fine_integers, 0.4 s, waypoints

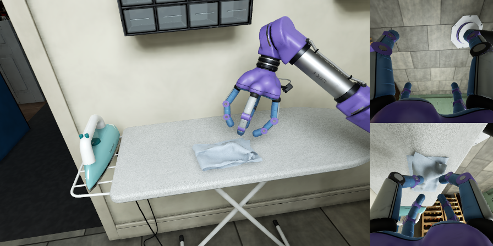R 606 -325 984, 12 35 -93, -27 91 31, 60, tips 0 -40 179, 40 0 179, 0 40 179, -40 0 179. L 444 405 1080, 0 0 -100, 0 -100 0, 195, tips 0 110 179, 110 0 179, 0 -110 179, -110 0 179. Camera 360 209 1357, 58 -63 -52, -76 -65 -7
60570,-32469,98362,-3706,29078,5022,6007,0,-4001,17889,3992,-34,17889,-3,3966,17917,-3969,12,17898,44394,40545,108049,-31410,0,-1,19540,0,10979,17881,10987,0,17877,-3,-10986,17877,-10986,-6,17877

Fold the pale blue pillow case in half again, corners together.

61272,-32643,98585,-9922,27301,5185,6015,0,-3993,17927,4062,17,17895,-22,4026,17968,-3978,17,17893,44395,40559,108043,-31416,-2,-1,19540,0,10979,17881,10987,0,17877,-3,-10987,17877,-10987,-6,17877
